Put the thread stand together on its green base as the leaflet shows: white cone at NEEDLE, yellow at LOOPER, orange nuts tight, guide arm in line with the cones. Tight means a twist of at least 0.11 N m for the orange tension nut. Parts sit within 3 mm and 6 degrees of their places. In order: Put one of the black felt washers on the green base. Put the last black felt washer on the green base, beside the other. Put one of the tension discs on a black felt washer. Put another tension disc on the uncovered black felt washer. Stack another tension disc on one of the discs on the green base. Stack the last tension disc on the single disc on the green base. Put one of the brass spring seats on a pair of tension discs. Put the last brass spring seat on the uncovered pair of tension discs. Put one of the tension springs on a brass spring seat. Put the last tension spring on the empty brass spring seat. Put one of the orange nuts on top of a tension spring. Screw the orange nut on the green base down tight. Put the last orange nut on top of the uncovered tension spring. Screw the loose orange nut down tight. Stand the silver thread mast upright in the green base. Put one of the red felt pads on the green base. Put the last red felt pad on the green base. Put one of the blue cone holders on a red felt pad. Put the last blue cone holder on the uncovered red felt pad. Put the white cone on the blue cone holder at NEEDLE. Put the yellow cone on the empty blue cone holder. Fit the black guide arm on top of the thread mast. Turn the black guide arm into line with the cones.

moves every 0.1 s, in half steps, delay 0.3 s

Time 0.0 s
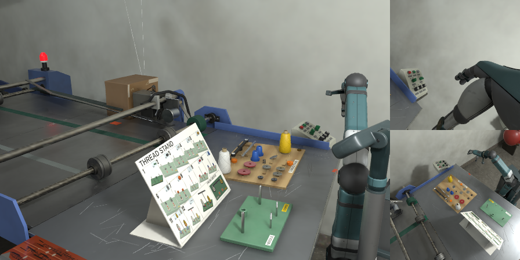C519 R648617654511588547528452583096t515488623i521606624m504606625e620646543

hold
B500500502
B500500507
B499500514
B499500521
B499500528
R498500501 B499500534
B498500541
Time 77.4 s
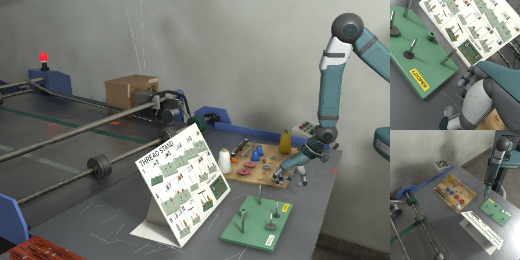C519 R584677595500600500402500521028t516517607i516577607m506543574e621537591

R509510622502530499500
R505510621502528499500
R503510621502526499500
R502510619502524499500
R503510615500524500500
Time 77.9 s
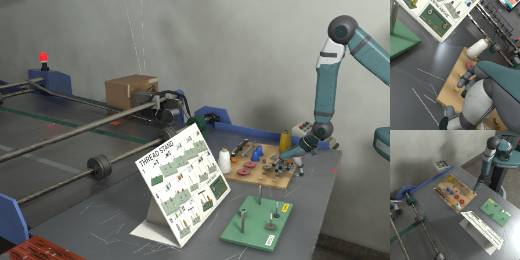C519 R588680623500600500412500548028t516517607i516577607m506543574e624540608

R506510604500520500500
R510508584502516499500
R509504558502510501500
R507502527
hold
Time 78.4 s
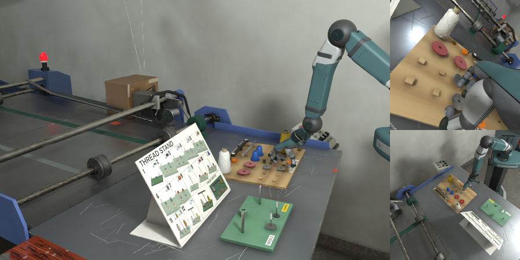C519 R588683652500600499424501565028t516517607i516577607m506543574e628545622

hold
hold
R501516502
R500530500
R498534501
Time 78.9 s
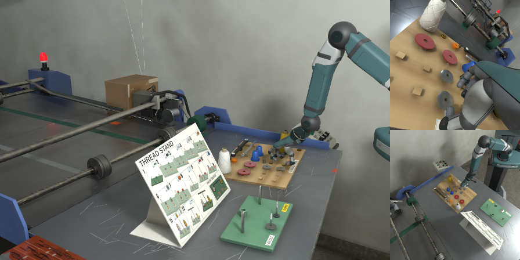C519 R589683659500600500427500569028t516517607i516577607m506543574e630546625

R500526500
R502516499
R500504500500500500500
hold
hold
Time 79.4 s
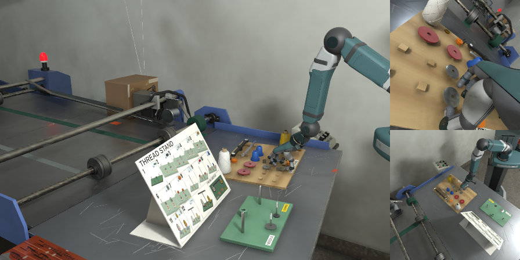C519 R589690659500600500427500569028t516517607i516577607m506543574e627551628

Rt500505500i500495501
hold
hold
Rt501503500i501495500
Ri501495500
Ri501495500
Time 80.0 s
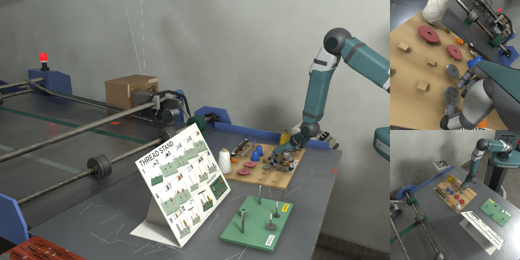C519 R589690659500600500427500569022t516521607i516573608m506543574e627552628

Rt500497499i500499499
Rt499500499i500498499m500500499
Rt499502499m500500497
Rt500504499i501496499
Rm500500497
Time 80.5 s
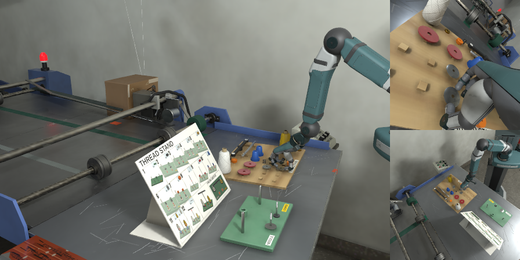C519 R589690659500600500427500569020t517521606i517568608m506543574e627552628

Rm500500497
Rm500500497
Rt500502499m500500497
R500496500
R500488500m500500497
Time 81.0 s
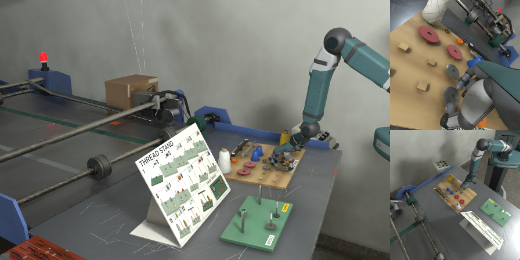C519 R589690659500600500427500569019t517522607i518569608m506543570e627552628

R498476494500498500500
R496466485500496500500
R489464459500492500500m500501499
R483466434500486500500
R477474411500480500500
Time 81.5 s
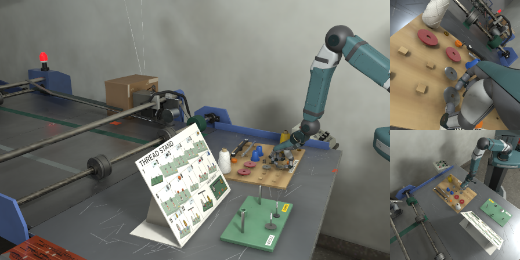C519 R589686658500600500427500568019t517522607i518569608m506543566e628549627

R473482397500476500500
R472486392499474498500
R470486392498474501500
R469486390498474501500
R469484390498472501500
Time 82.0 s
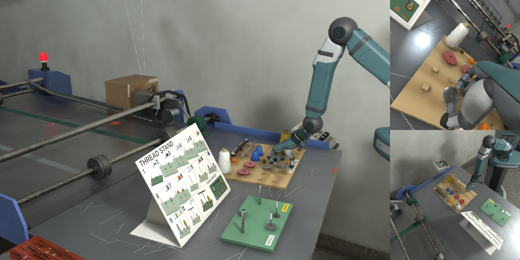C519 R584680639500600501417499556019t517522607i518569608m506544565e627542616

R471484390500470500500
R471484390500470500500
R471486388498472501500
R471486388498472501500
R471486388498472501500
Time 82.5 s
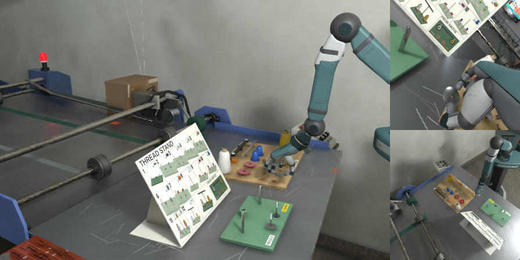C519 R577675612500600501406500533019t517522607i518569608m506544565e623537601

R471486388498472499500
R471484388498472501500
R471486390500472500500
R472492394500474500500
R475502405498478501500
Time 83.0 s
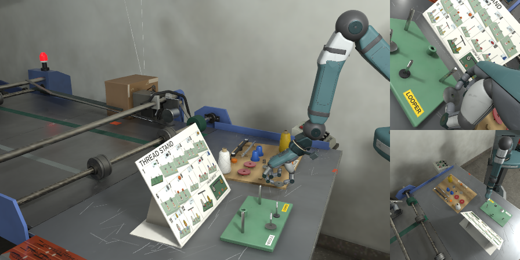C519 R571672584500600500400500509019t517522607i518569608m506544565e622534585

R485518434498486501500
R492530463498492501500
R497524482
hold
hold
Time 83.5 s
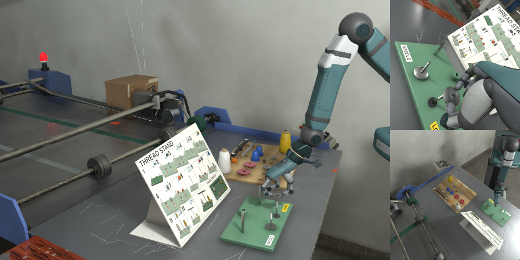C519 R565673563500600500401500490019t517522607i518569608m506544565e621536573

hold
hold
hold
R498500501
R497500503
R497502503
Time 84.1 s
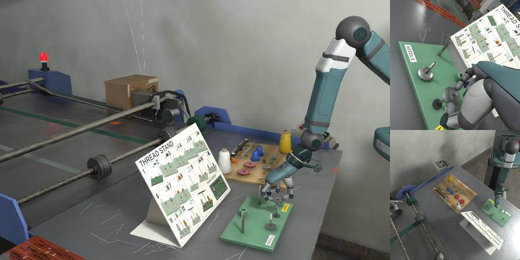C519 R565675562500600500401500489019t517522607i518569608m506544565e618538572

R498506501
R500508500500500500500
R500508500
hold
hold
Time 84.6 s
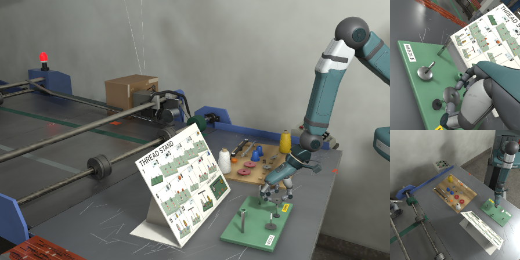C519 R565676562500600500401500489019t517522607i518569608m506544565e618539572

hold
R501516502
R502532501
R502542501
R500542500
